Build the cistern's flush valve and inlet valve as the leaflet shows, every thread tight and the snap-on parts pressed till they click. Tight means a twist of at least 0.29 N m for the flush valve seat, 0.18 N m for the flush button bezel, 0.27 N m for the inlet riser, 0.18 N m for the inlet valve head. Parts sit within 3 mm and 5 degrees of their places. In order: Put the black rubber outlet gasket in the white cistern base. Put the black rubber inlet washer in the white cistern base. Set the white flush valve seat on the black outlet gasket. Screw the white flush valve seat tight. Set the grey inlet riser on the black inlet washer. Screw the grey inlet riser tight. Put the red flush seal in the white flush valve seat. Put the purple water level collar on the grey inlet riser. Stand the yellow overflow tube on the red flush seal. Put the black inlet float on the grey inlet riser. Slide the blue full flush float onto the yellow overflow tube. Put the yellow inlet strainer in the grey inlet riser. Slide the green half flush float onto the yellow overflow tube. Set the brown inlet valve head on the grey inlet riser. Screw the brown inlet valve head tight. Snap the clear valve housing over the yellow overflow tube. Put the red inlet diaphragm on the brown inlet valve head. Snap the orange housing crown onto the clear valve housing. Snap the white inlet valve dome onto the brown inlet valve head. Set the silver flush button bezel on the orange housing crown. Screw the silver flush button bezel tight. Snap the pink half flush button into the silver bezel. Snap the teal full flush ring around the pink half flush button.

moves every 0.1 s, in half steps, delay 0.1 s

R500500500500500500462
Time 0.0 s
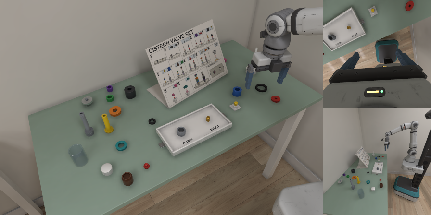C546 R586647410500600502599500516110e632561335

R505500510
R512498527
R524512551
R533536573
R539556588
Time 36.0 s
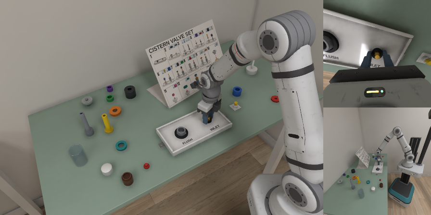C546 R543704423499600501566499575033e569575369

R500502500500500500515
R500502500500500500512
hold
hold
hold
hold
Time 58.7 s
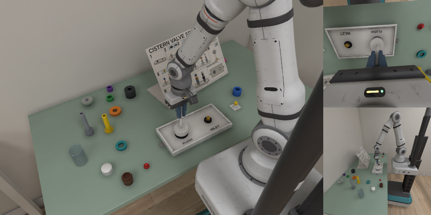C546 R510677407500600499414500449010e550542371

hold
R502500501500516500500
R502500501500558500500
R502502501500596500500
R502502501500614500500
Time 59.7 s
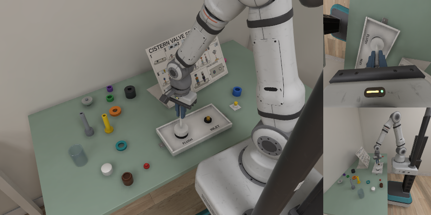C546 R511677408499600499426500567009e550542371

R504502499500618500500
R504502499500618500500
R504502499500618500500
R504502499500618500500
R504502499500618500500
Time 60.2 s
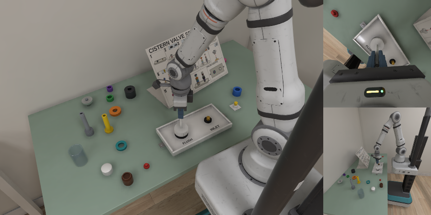C546 R512677407499600501519500598009e550542371

R503500499500618500500
R503500499500618500500
R503500499500616500500
R503500497500616500500
R503500497500618500500
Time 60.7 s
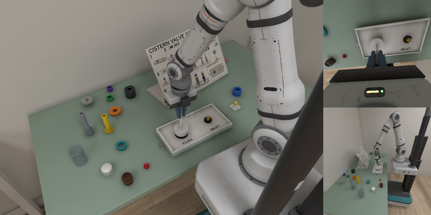C546 R512678406500600502593500536009e550542371

R503500497500618500500
R503500499500618500500
R503500499500618500500
R503500499500618500500
R503500499500616500500
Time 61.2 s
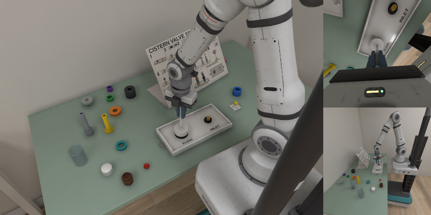C546 R511678406501600501579500438009e550542371

R503500499500616500500
R503500499500616500500
R503500499500618500500
R503500499500618500500
R503500499500600500500
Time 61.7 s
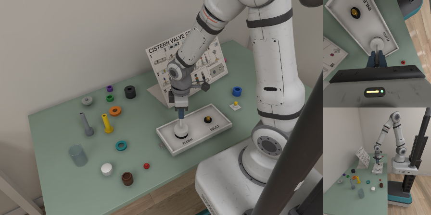C546 R510678406501600500488500401009e550542371

R503500499500558500500
hold
hold
R503500499500500500514
R502500501500500500509
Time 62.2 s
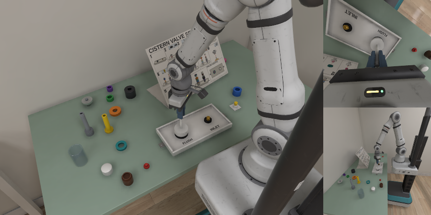C546 R510678406501600499454500411009e550542371

hold
hold
R500500500500496500500
R501500498500464500500
R500500500500420500500
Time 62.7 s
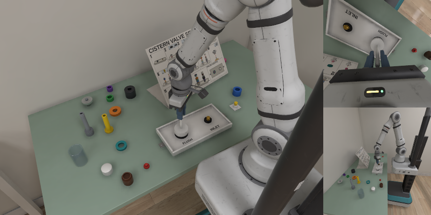C546 R510678406501600499457500410018e550542371

R500500500500392500500
R500498500500384500500
R501500498500384500500
R500500500500384500500
R500500500500384500500
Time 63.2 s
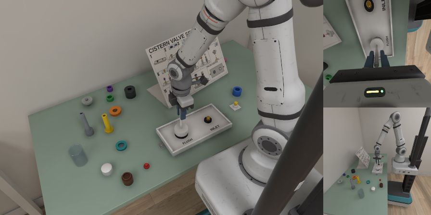C546 R511678405501600501548500412018e550542371

R500500500500384500500
R500500500500384500500
R500500500500384500500
R500500500500386500500
R500498500500386500500
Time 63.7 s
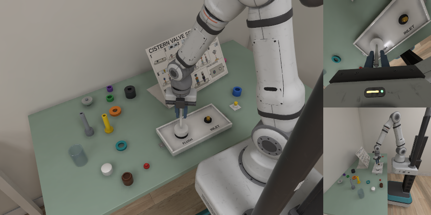C546 R512678405500600502600500495018e550542371

R500498500500384500500
R500500500500384500500
R500500500500384500500
R500500500500384500500
R500500500500384500500
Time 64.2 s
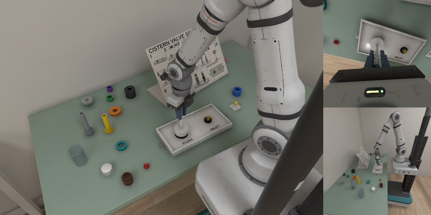C546 R512678407499600501556500583018e550542371

R500500500500384500500
R500500500500384500500
R500500500500384500500
R500500500502384501500
R500500500502384501500
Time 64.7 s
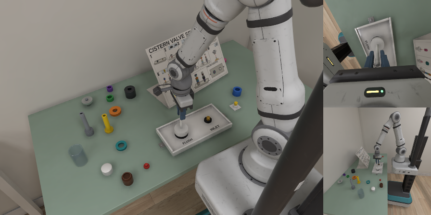C546 R512678407498600499459500591018e550542372

R501500498500384500500
R500500500500384500500
R500498500500384500500
R500498500500386500500
R500500500500386500500
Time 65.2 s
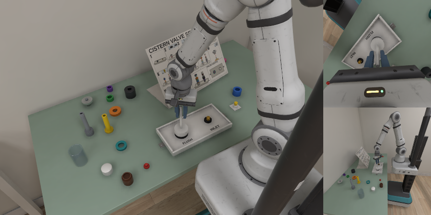C546 R511678407500600498401500512018e550542371

R500500500500388500500
R500500500500420500500
R500500500500464500500
R500500500
hold
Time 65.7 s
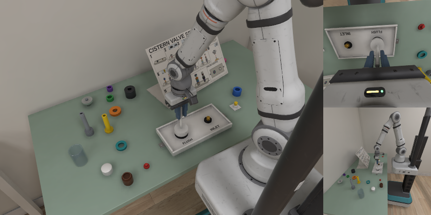C546 R510678407501600498414500449018e550542371

R500498500500500500482
hold
R500500500
hold
R502500501500504500500
R502500501500538500500
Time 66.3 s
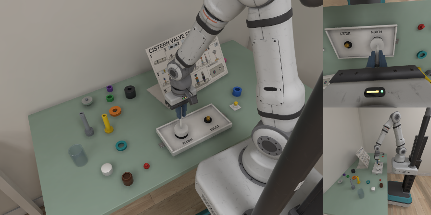C546 R510678407501600498414500448009e550542371

R502500501500580500500
R502500501500608500500
R502500501500616500500
R502500501500618500500
R502500501500618500500
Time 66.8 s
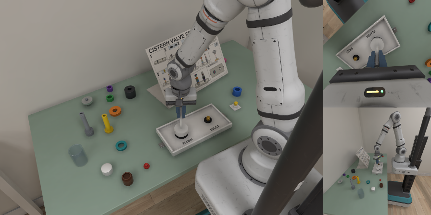C546 R510678407499600498401500512009e550542371

R502500501500618500500
R504500501500616500500
R504500499500616500500
R504500499500618500500
R504500499500618500500
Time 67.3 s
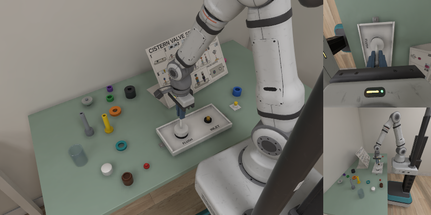C546 R511678408498600499458500591009e550542371

R504500499500618500500
R504500499500616500500
R505500497498616499500
R505500497498618499500
R503500497498618499500
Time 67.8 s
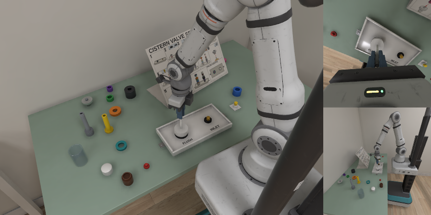C546 R512678407498600501556500583009e550542371

R503500497498618499500
R503500497498618499500
R503500497498618499500
R503500497498616499500
R503500497498616499500
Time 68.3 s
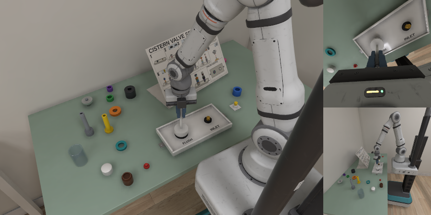C546 R512678406500600502600500495009e550542371

R503500497499618502500
R503500497499618502500
R501500496499618502500
R501500498499616502500
R501500498499616502500
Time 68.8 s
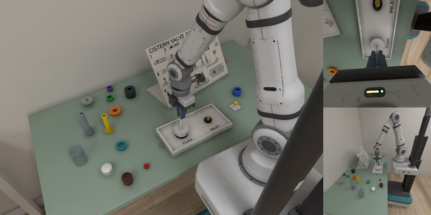C546 R511678406502600501548500412009e550542372

R501500498499618502500
R501500498499614502500
R500500500499580502500
R500500500499536502500
hold
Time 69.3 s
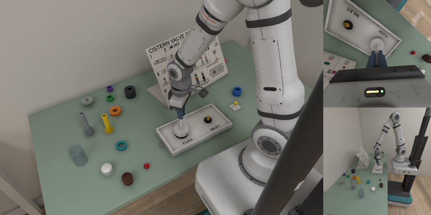C546 R510678406502600499457500410009e549542372

hold
R502498501499500502515
R502498501499500502509
hold
R500500500
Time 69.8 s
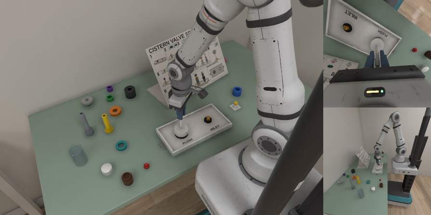C546 R510678406501600499454499411020e550542372

R498500499500496500500
R498500499500462500500
R500500500502420501500
R500500500502392501500
R500500500500386500500
